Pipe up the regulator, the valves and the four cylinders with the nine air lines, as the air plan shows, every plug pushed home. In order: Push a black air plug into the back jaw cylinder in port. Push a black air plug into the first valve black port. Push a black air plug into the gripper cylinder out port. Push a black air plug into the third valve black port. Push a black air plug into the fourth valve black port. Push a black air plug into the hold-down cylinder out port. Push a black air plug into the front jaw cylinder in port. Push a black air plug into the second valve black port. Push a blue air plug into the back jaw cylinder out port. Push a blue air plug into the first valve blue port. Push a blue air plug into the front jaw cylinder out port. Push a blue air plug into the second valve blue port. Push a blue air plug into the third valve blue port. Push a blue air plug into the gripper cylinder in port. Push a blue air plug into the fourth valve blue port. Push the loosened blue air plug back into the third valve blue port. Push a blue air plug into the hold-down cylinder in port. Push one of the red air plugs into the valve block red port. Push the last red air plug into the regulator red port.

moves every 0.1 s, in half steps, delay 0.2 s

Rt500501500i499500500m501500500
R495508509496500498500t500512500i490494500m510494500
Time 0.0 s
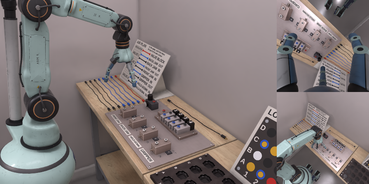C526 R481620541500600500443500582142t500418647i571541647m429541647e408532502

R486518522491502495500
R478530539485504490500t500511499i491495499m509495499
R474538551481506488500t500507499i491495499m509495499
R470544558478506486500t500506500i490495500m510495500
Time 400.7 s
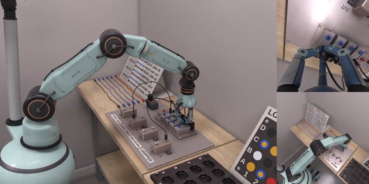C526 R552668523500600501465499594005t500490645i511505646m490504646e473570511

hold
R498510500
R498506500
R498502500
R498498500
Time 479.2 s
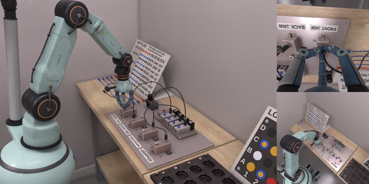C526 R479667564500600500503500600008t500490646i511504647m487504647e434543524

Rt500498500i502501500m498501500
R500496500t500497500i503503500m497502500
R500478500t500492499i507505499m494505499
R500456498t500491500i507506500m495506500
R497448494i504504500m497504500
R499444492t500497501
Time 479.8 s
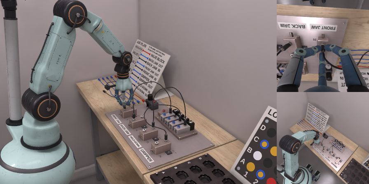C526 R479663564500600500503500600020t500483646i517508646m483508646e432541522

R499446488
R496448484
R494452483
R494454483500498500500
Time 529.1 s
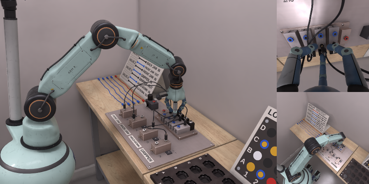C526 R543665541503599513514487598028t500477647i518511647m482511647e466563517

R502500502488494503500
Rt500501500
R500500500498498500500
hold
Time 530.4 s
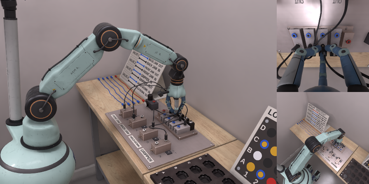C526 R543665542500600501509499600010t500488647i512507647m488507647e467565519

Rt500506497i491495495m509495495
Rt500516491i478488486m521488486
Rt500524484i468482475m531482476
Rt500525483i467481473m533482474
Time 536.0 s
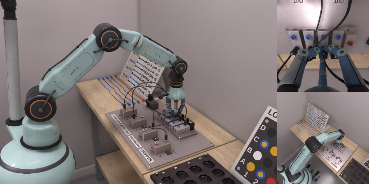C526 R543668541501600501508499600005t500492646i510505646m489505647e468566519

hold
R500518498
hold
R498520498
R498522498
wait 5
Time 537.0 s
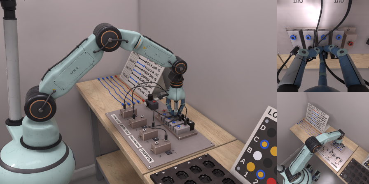C526 R543668541501600501508499600005t500492646i510505646m489505646e468566519

R498518498
R498514498
R498510498
R498506498
R498502498
R498498498
R498494498
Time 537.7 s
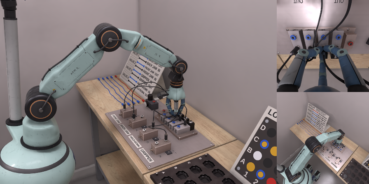C526 R543668541501600501509499600005t500492646i510505646m489505647e468566519

R498492498
R498492498
hold
hold
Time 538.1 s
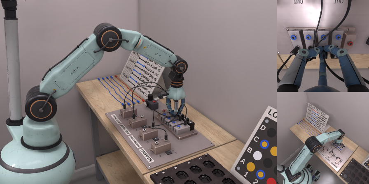C526 R543667541500600501509499600005t500492646i510505647m489506647e467565519

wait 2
R500496500t500521486i471484477m530484477
R500498502t500509494i484492489m517491489
Rt500494500i501501498m500501498
Rt500489501i507505500m494504500
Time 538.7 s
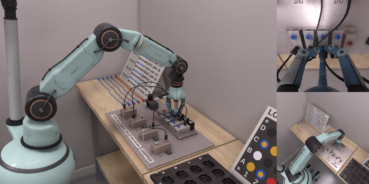C526 R543667541500600501509499600006t500490646i511505647m489505647e468566519

R498486500t500489501i507506500m493505500
R500470500t500490500i507506500m494505500
R500456498t500494500i503502500m497502500
R502448498t500496500m500501500
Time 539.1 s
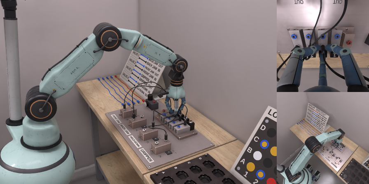C526 R543664541500600501508499600023t500480647i517510646m483510646e467565519

R502444498i499499500m501500500
R501444494t500499500
R499444492t500502500
R499442492t500504500
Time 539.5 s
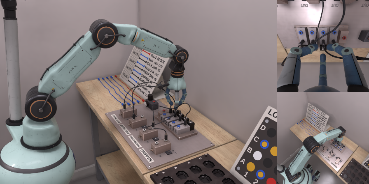C526 R543651540500600501509499600026t500476646i517510646m483510646e464561518

R497442494
R496442498
R494444501
R494446501
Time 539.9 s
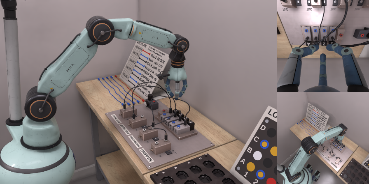C526 R542639539500600501508499600024t500480647i517510646m483510646e460557516

R492444503
R491446507498498500500
R485448514494494501500
R478452519490490501500
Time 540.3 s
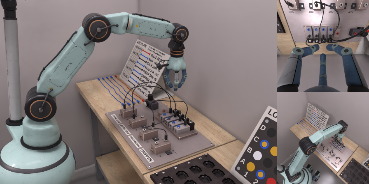C526 R540626540500600500507500600024t500480647i517510646m483510646e457554516

R470458523488486501500
R465466528488486501500
R459472533490486501500
R459480533490486501500
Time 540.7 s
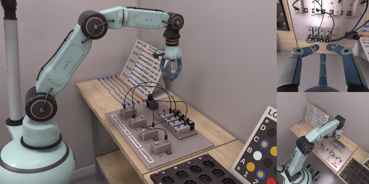C526 R535618545500600492499508600024t500480647i517510646m483510646e453552519

R469486528492490501500
R478492519494494501500
R489496509
hold
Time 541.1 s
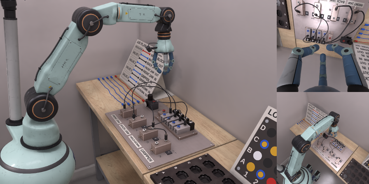C526 R527615550501599486491514599024t500480647i517510646m483510646e449550521

hold
R500500500
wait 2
R485502514498496500500t500502499i498499499m502498499
R467502530498494498500t500506498i494497497m506496497
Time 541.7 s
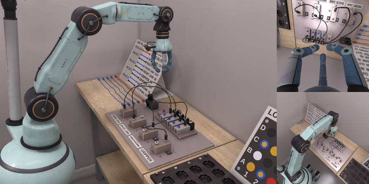C526 R527614551501599486491514599024t500480647i517510646m483510646e448550521

R451502548496492498500t500502499i499499499m502499499
R440504559494488499500t500503499i496498499m504498499
R435508564494486499500t500497501i503502502m497502502
R431512564494486501500
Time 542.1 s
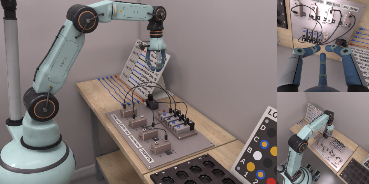C526 R516615562503598482483518597016t500484645i514508644m486508645e443547524

R434518560494486501500
R434522562494486499500t500499501
R436524561494486499500
R434530562494488499500
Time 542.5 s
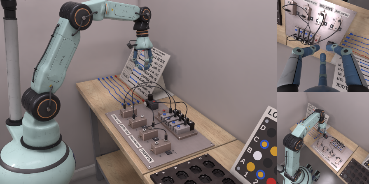C526 R503619573506598479475522594022t500481646i516509646m484510646e436545528

R438540557494490499500
R442550553494490499500
R445560546494492499500
R450566542496492498500
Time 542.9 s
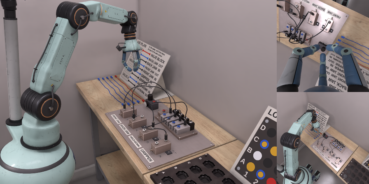C526 R490627585510596474467528590022t500481647i516510646m483510646e433547534

R458572535496492498500
R463578532496492498500
R473582525494492499500
R482586518494494499500
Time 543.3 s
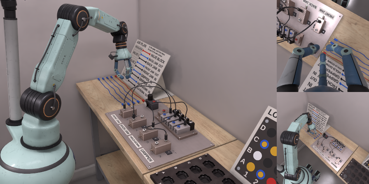C526 R480643593513595471462532587022t500481647i516510646m483510646e432551542

R489592509496496498500
R496590502498498498500
R498592498498500498500
R500586500498500498500
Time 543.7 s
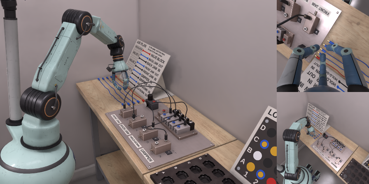C526 R477662596515593467460536584022t500481647i516510646m483510646e435558550

R500568500
R500548500
R500526500
hold
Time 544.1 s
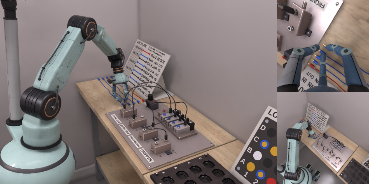C526 R477678596515593466460537584022t500481647i516510646m483510646e438565556

hold
hold
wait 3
R498500502496498498500
R495502507494498497500
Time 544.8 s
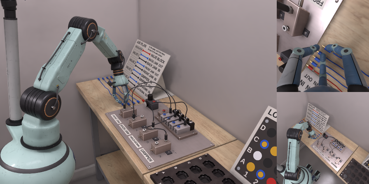C526 R477678596516593466460537584022t500481647i516510646m483510646e438565556

R493506509489496493500
R493508509485494492500
R495508507485494492500
R494510505487496493500
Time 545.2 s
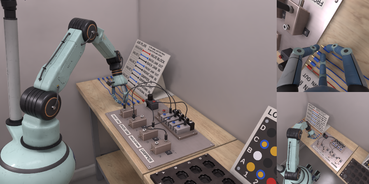C526 R476679597520589460460545579022t500481647i516510646m483510646e436569560

R494510501491498495500
R492510499494500497500
R492506499489500495500
R492504499485500492500
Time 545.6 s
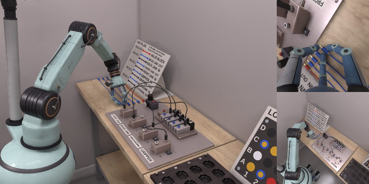C526 R475681597525585453460553575022t500481647i516510646m483510646e435572564

R492502499485500492500
R492502499483500492500
R492502501483500492500
R492502501483500490500
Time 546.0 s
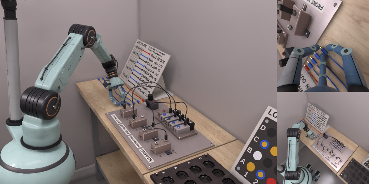C526 R474681597529578444463563569022t500481647i516510646m483509646e434577568

R492502501483500490500
R492502501485500492500
R496502498487500493500
R498502498491500495500
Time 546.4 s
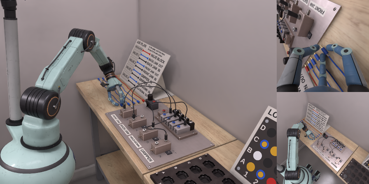C526 R472681597534568435468573560022t500481647i516510646m483509646e432583573

hold
R498502500
hold
hold
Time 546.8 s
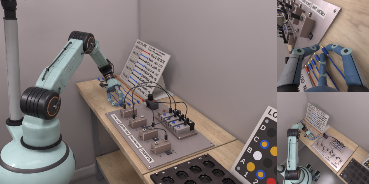C526 R472681597536565433470576558022t500481647i516510646m483509646e431586574

hold
R502500502498500500500
R504502502
R504504502498502500500
R502504502498504500500
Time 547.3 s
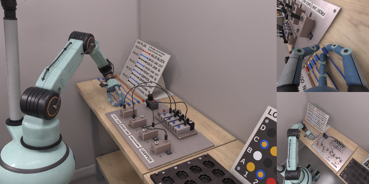C526 R472681597536564432470577557022t500481647i516510646m483510646e431586574

R502504502498504500500
R504504502498504500500
R504504500498504498500
hold
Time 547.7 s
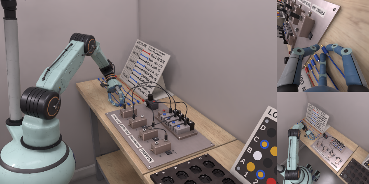C526 R473682597534563430471577556022t500481647i516510646m483510646e432589575

hold
hold
hold
Ri500500501
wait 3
Ri493496501m507496501
hold
hold
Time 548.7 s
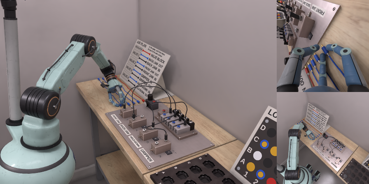C526 R473682597534563430473578556020t500481647i516509647m484509647e432590575

Ri496499499
Rm503500499
hold
hold
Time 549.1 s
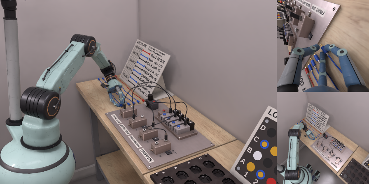C526 R473683597534563430473578556015t500481647i513506648m487506648e432590575

hold
hold
R500496500
R500492500
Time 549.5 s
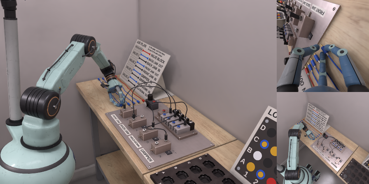C526 R473683597534563430473578556015t500481647i512506648m487507648e432590575

R498488500
R498486500
R498484500
R498482500
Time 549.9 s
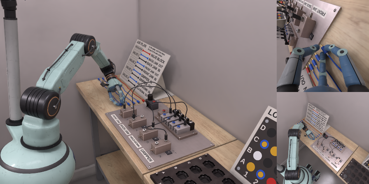C526 R473680597534563430473578556015t500481647i512506648m487507648e432588575

R496482500
R496482500
hold
R500496500
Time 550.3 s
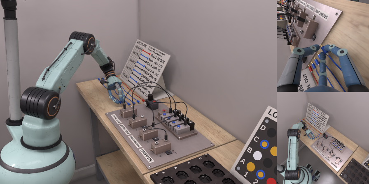C526 R472676597534563430473578556015t500481647i512506648m487507648e431586574

hold
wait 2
R502490496504502502500
R501476490508502503500
R500462484511502505500
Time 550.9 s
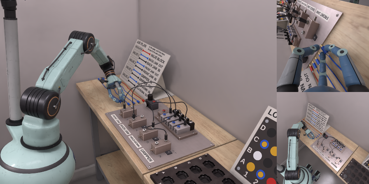C526 R472675597533564430473577557015t500481647i512506648m487507648e431584573

R498454482513504507500
R498454480515504508500
R499454476517504508500
R497456472517504508500
